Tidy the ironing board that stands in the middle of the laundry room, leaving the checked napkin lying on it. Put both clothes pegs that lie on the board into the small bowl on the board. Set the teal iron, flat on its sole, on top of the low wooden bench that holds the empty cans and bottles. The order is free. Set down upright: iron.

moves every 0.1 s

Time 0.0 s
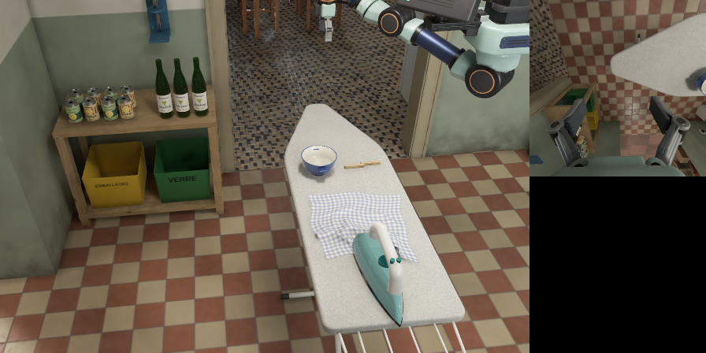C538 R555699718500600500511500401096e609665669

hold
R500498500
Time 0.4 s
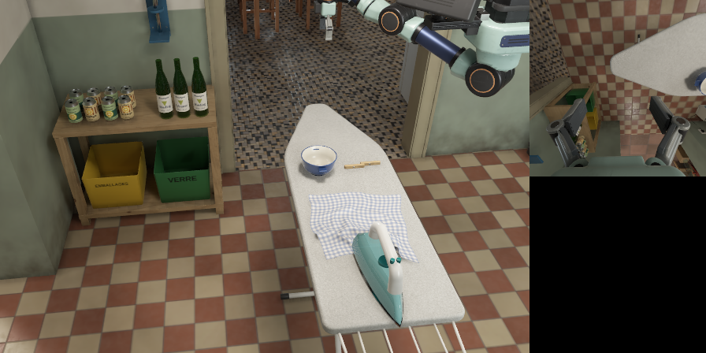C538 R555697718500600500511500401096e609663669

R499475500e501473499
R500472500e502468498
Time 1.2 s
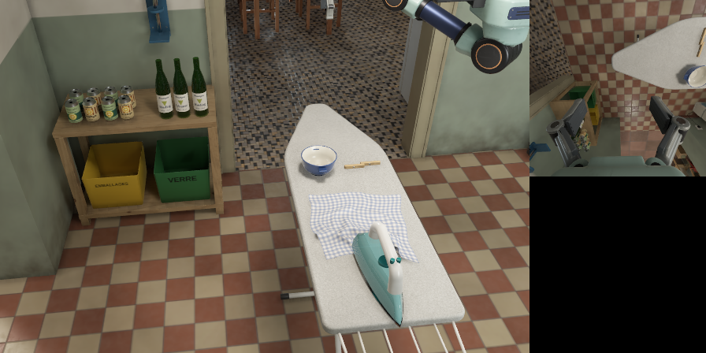C538 R555677718500600500511500401096e609643668

R500497500
hold
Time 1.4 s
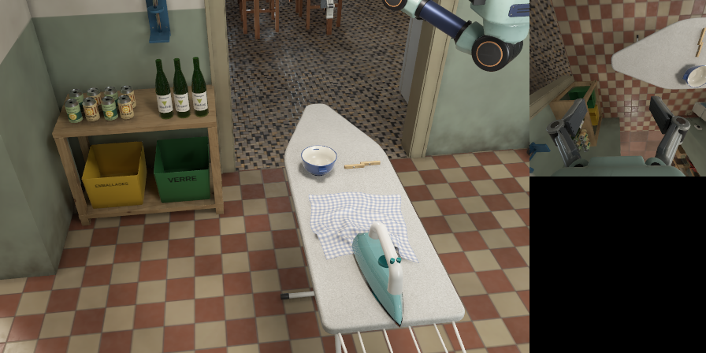C538 R555677718500600500511500401096e609643669

hold
hold
hold
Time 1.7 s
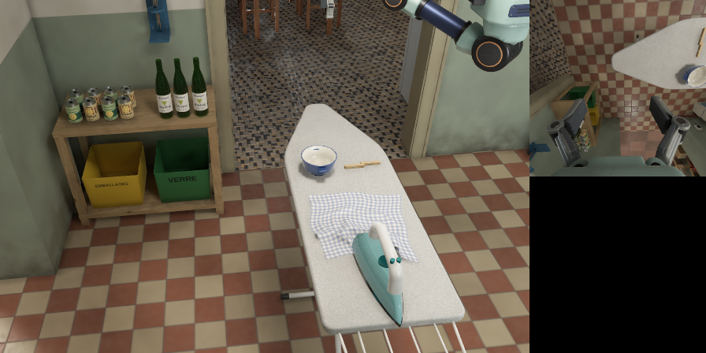C538 R555677718500600500511500401096e609643669

B496499506
B486497520
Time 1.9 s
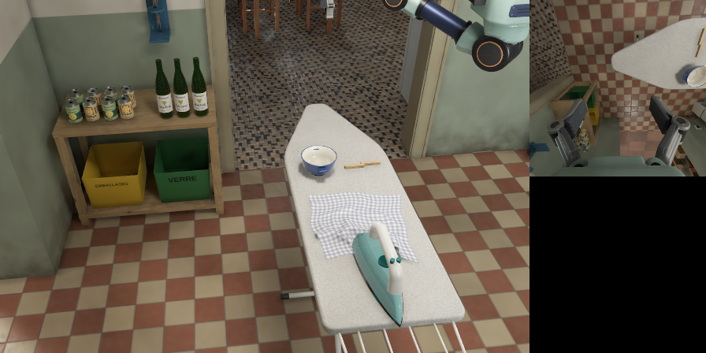C538 R555677717500600500512500401096e609643669

B476495534
B472494538
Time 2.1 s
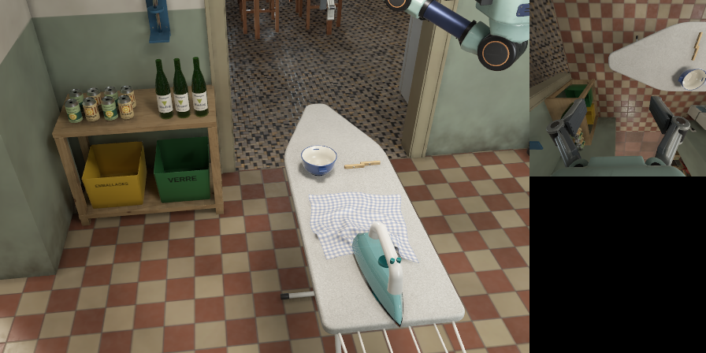C538 R555677712500600500517500401096e611643667

B479495530
hold
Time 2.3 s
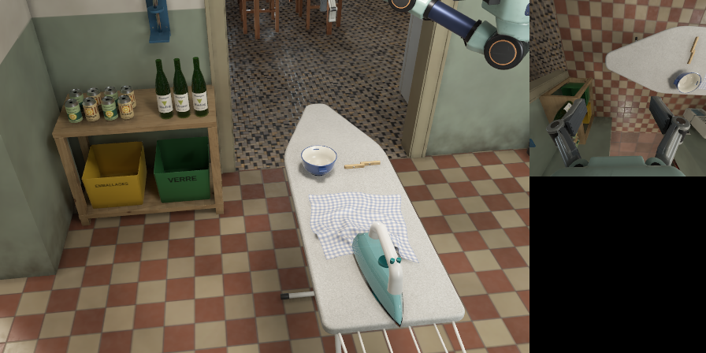C538 R555677709500600500521500402096e613643666

hold
hold
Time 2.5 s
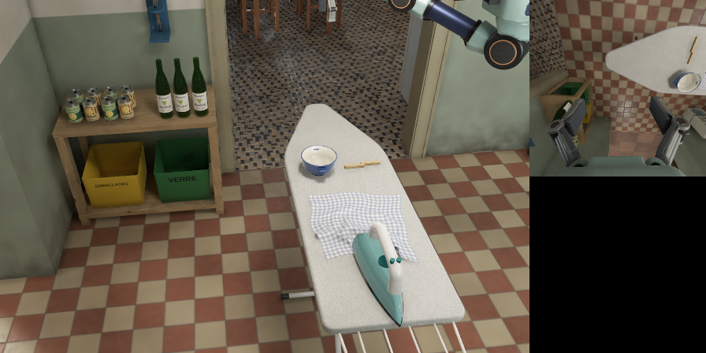C538 R555677709500600500521500402096e613643666

hold
hold
hold
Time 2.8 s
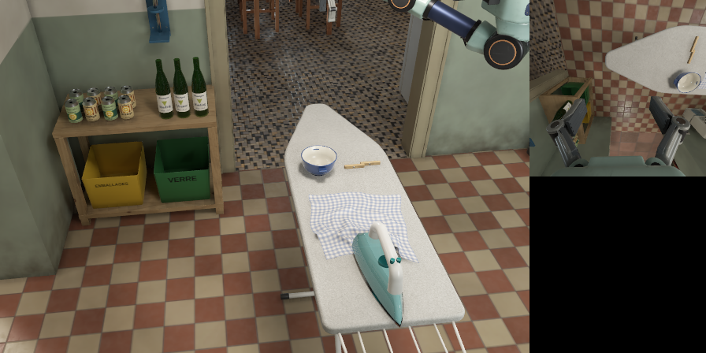C538 R555677709500600500521500402096e613643666

R492510496500500501460
R484521492501500502460
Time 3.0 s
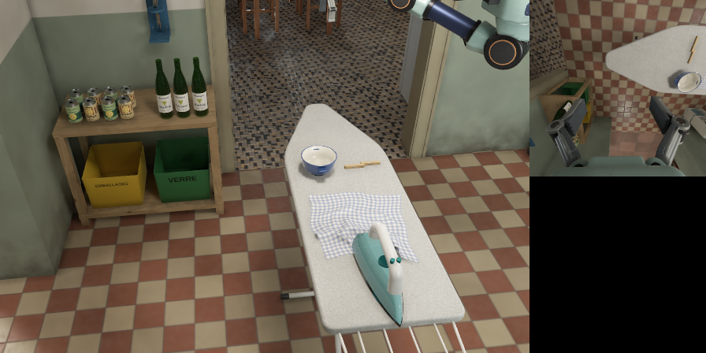C538 R554678709499600500521500402096e612644666

R477533486501501503460
R474540482502501504500
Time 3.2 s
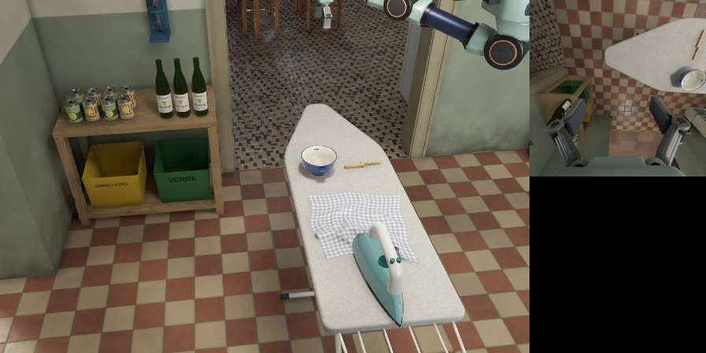C538 R549684706498600501520501402096e610652665

R474545476502501504500
R477546473502501505500
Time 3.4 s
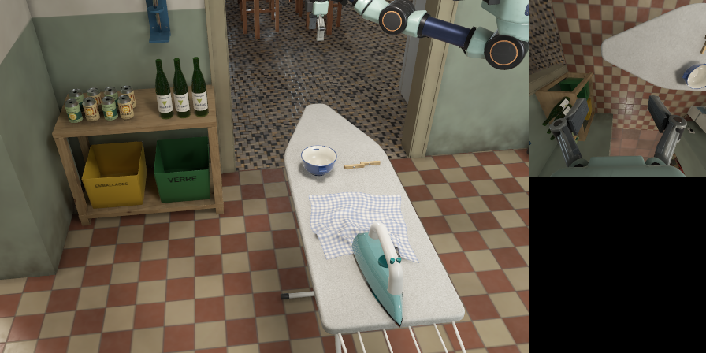C538 R545691703496600502520503402092e607663662

R481546471501501505460
R484547469500501505461
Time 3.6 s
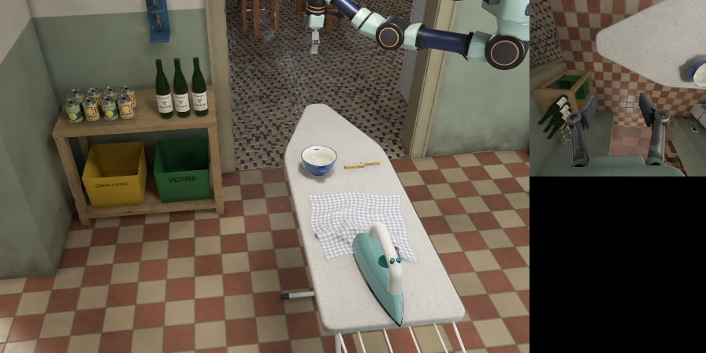C538 R540700697492600504519505402069e605675658

R489545467500502505500
R492546464500501505500
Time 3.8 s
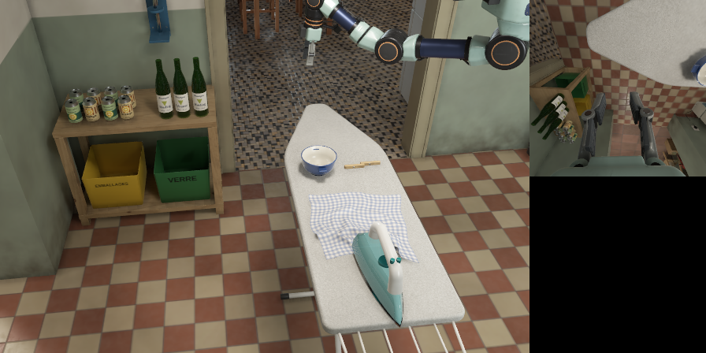C538 R537712689488599504517506402036e605686655

R497544463500501505500
R501542462500501505500
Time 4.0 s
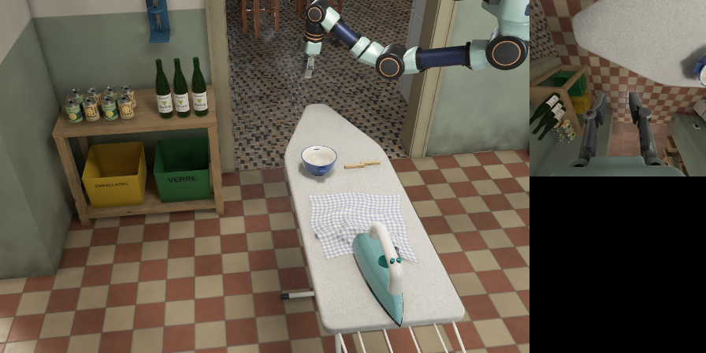C538 R536721682485599505516507402037e606698650

R506541460500501505500
R509539460499501505500
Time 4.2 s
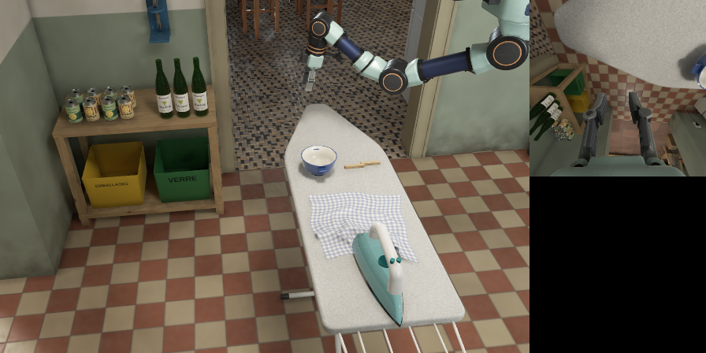C538 R537729673481598505515508401036e610709644

R514537460499501505500
R518535459499501505500
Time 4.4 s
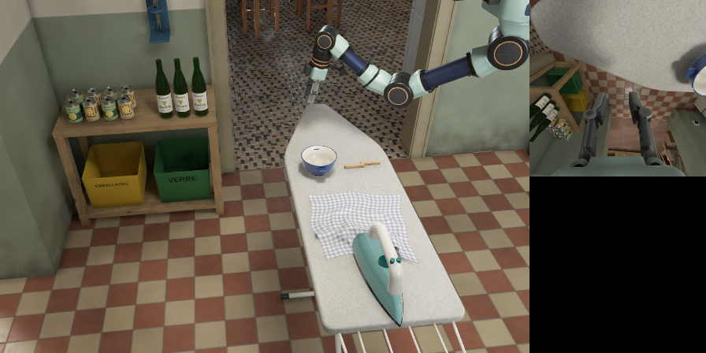C538 R539737665477597505514508401036e614718639

R523533458499501504500
R526531459498501504500
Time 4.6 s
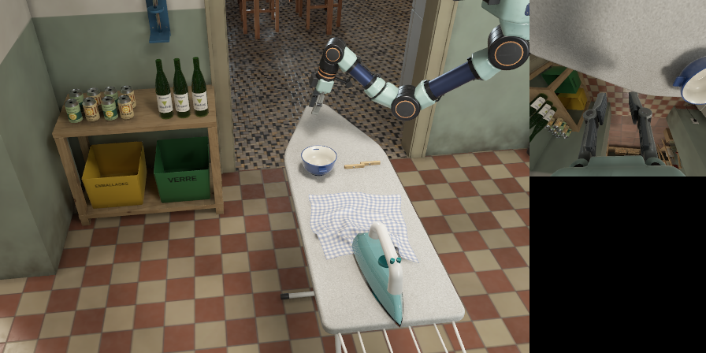C538 R543744656474596505513509401036e621728634

R530527460498501504500
R534525461498501504500
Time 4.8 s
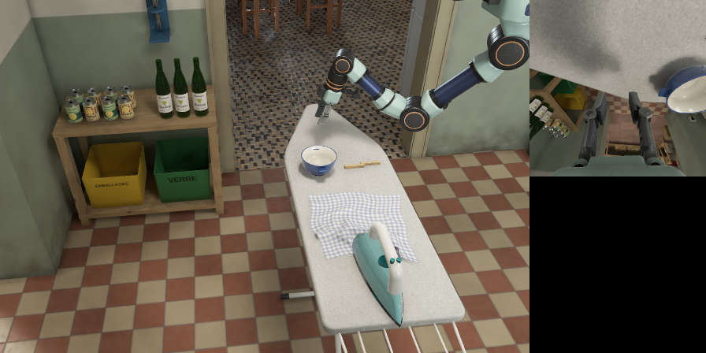C538 R547748650472596504512508401036e628735629

R538521462497500504500
R539517464497500504500
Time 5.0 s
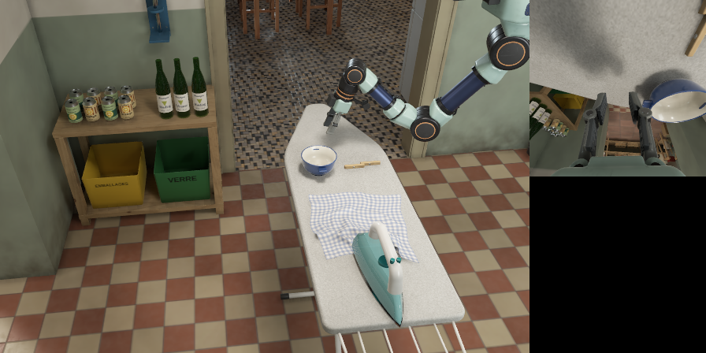C538 R557754640468595503511507401037e637742624

R543514465497500504500
R545512467497500504500
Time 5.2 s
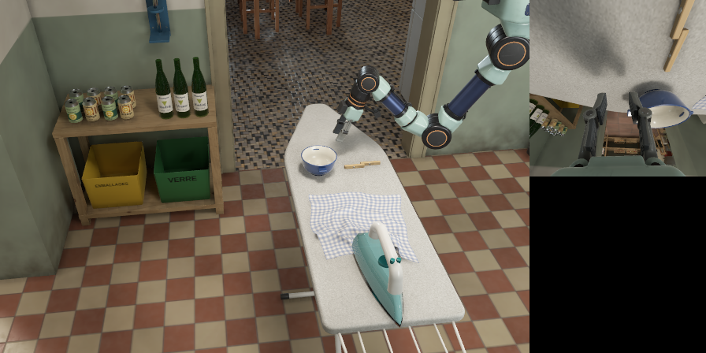C538 R565757633464593502511506401036e647747621

R547508469497500504500
R547504471497500504500
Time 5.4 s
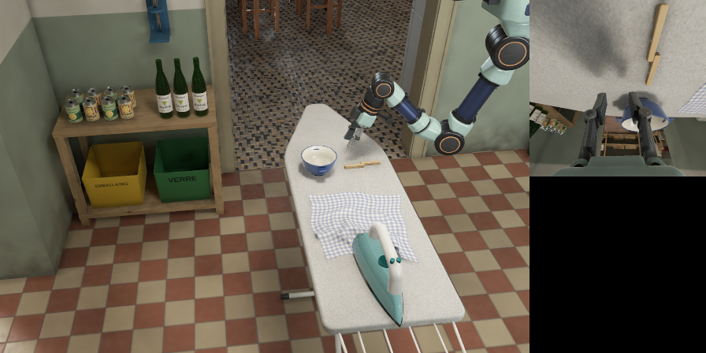C538 R575758626461592500510504401036e657751618

R544501476497500504500
R538499482497500503500
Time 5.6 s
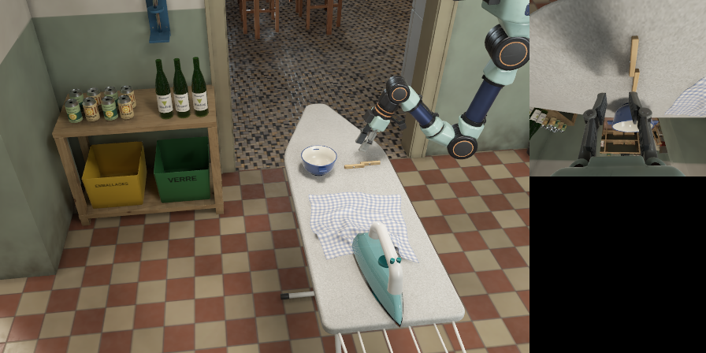C538 R584758621458591499510503401036e668754616

R528498487
R518498492498499500500
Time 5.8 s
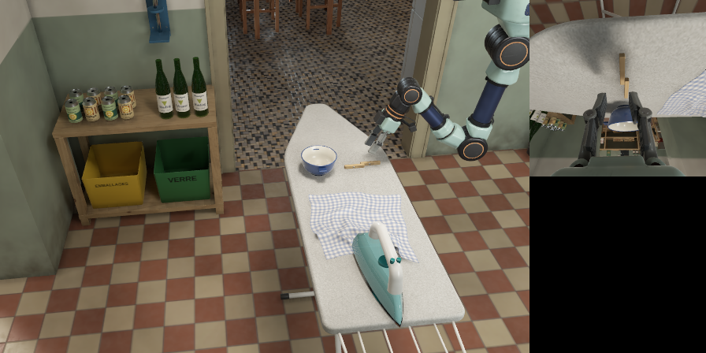C538 R591758618456590498510502401036e675754615

R508499496
R503500499499500500500
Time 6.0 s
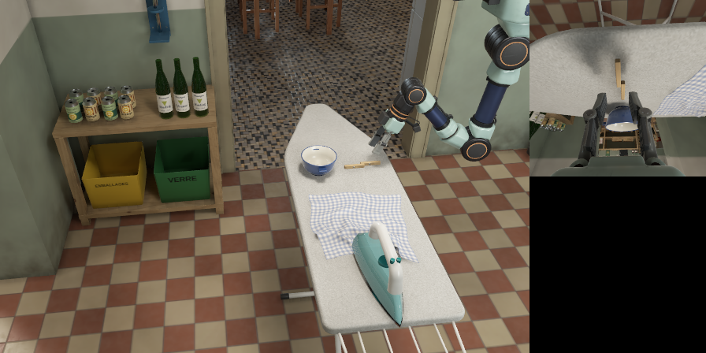C538 R593758617456590496511501401036e676755615

hold
hold
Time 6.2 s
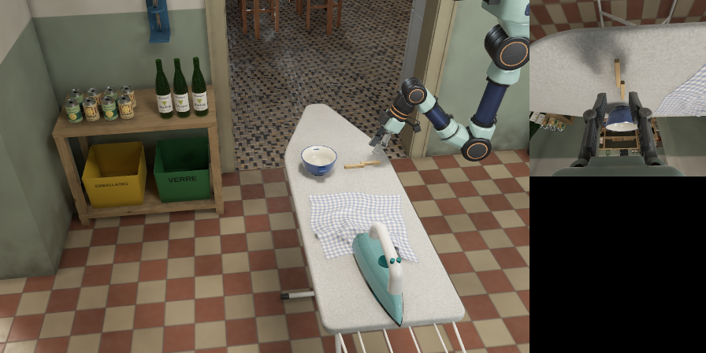C538 R593758616456590496510501401036e677755615

R500511500500500497500
R500522500501500494500
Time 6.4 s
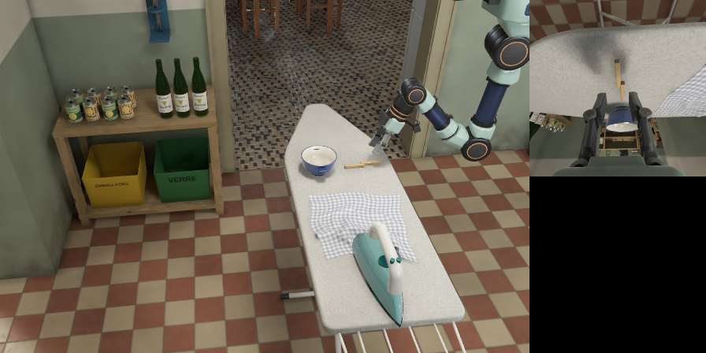C538 R593759617457590496510500401036e677755615

R501527499501500494500
R501526499500500497500
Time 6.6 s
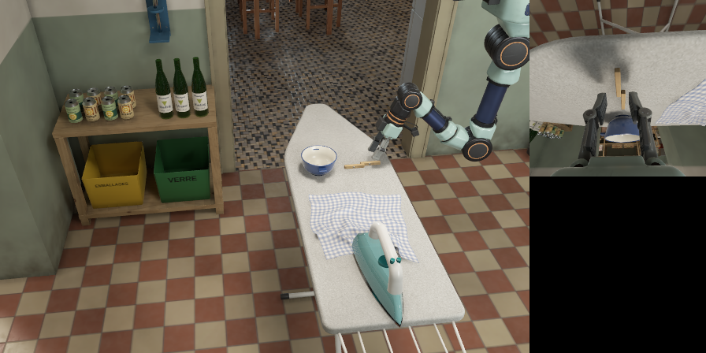C538 R593765616462592497510501401037e678755615

R501522500
R501516501
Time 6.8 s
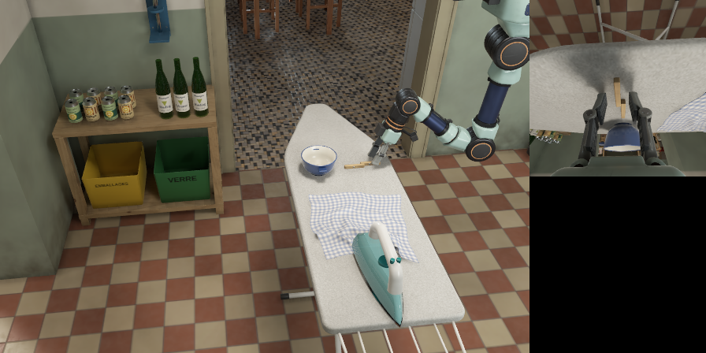C538 R593770616463593496510500401036e680755614

R500508500500500500500
hold
